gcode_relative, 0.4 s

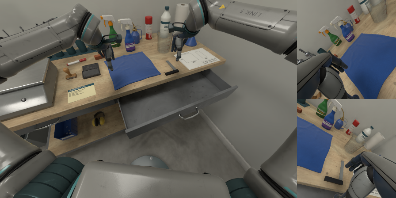R 627 -83 328, -1 -1 -100, 98 18 -1, 71, tips 15 5 122, 21 91 122, 4 90 123, -12 90 120, -28 92 103. L 543 235 309, 0 0 -100, -96 -27 0, 70, tips 15 -5 122, 21 -91 122, 4 -90 123, -12 -91 120, -28 -92 103. Camera 123 7 610, 58 6 -81, 10 -100 0

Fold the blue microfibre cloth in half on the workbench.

T1 G91 G1 X36.0 Y70.0 Z-37.8 A0.0 B0.1 C6.6 S48.6
T1 M100 (thumb) 0.6 11.6 0.2
T1 M100 (index) 0.8 -18.3 1.2
T1 M100 (middle) 0.0 -15.7 0.1
T1 M100 (ring) 0.0 -11.2 0.0
T1 M100 (little) -0.5 -7.8 2.3
T2 G91 G1 X-3.8 Y-3.8 Z-20.4 A-0.1 B-0.1 C11.1 S48.7
T2 M100 (thumb) 0.1 -9.9 0.1
T2 M100 (index) 0.8 18.3 1.2
T2 M100 (middle) 0.0 16.2 0.1
T2 M100 (ring) 0.0 11.2 0.0
T2 M100 (little) 0.1 7.9 2.3
